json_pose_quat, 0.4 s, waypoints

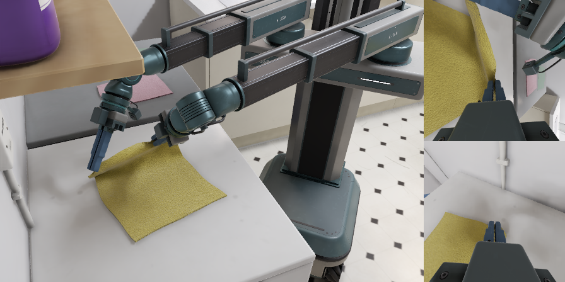R 818 -429 67, 69 -3 -72, -24 -95 -19, 2. L 671 -341 69, -31 -62 -72, -47 -56 69, 4. Camera 1352 100 675, -73 -31 -61, -39 92 0
{"right": {"position": [0.818, -0.429, 0.067], "rotation": [0.043, -0.916, 0.149, -0.369], "gripper": 0.002}, "left": {"position": [0.671, -0.341, 0.069], "rotation": [0.371, 0.881, -0.287, -0.055], "gripper": 0.004}}

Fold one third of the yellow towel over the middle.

{"right": {"position": [0.842, -0.384, 0.051], "rotation": [0.059, -0.924, 0.208, -0.314], "gripper": 0.003}, "left": {"position": [0.683, -0.290, 0.051], "rotation": [0.311, 0.923, -0.213, -0.076], "gripper": 0.002}}
